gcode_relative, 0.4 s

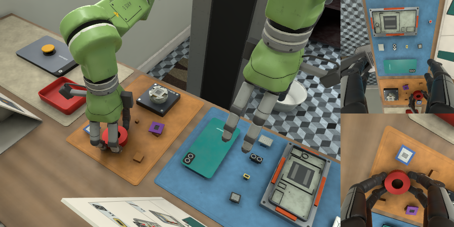R 490 -127 15, 0 0 -100, -97 -26 0, 44, tips 18 -30 147, 18 30 146, -18 31 147, -18 -31 147. L 429 151 143, 0 0 -100, 97 -26 0, 126, tips 18 74 147, 18 -74 147, -18 -74 147, -18 74 147. Camera 791 128 497, -63 -25 -74, -38 93 1

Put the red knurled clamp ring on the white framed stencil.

T1 G91 G1 X0.0 Y0.0 Z0.0 A0.0 B0.0 C0.0 S25.7
T1 M100 (thumb) 0.0 11.5 -3.0
T1 M100 (index) 0.0 -15.4 -4.0
T1 M100 (middle) 0.0 -16.4 -4.8
T1 M100 (ring) 0.0 15.5 -4.8
